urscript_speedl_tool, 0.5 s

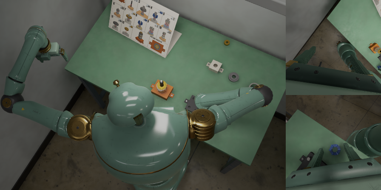R 193 1652 381, 17 85 -50, -95 0 -31, 66. L -539 1298 657, 0 100 0, 100 0 0, 110. Base. Camera 2548, -9 94 34, 100 9 0

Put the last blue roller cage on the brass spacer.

speedl(in_tool([-0.008, 0.003, 0.015, -0.10, 0.00, 0.16]), a=5) # right
rq_move(101) # right
speedl(in_tool([0.000, 0.000, 0.000, 0.00, 0.00, 0.00]), a=5) # left
rq_move(0) # left
set_base([0.000, 0.000, 0.000])
